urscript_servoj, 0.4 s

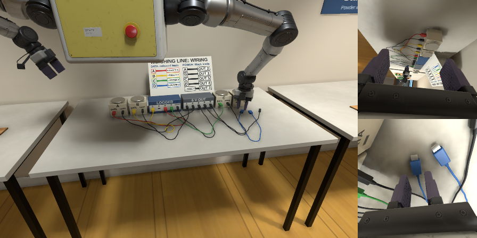R joints 57 72 -107 86 81 -41 46, 363 -542 783, 0 0 -100, -45 -89 0, 28. L joints 39 111 -76 139 104 -38 -66, 223 384 1029, 8 -46 -88, 99 17 0, 94. Torso joints 431. Base. Camera -706 -210 1270, 88 3 -47, 2 -100 -2
servoj([0.9887, 1.2649, -1.8593, 1.4953, 1.4054, -0.7203, 0.7965]) # right
rq_move(180) # right
servoj([0.6761, 1.9353, -1.3271, 2.4344, 1.8224, -0.6688, -1.1541]) # left
rq_move(0) # left
set_torso([0.431])
set_base([0.000, 0.000, 0.0000])

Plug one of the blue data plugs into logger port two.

servoj([0.9487, 1.2112, -1.8560, 1.4173, 1.4315, -0.6838, 0.7883]) # right
set_base([0.000, 0.000, 0.0005])
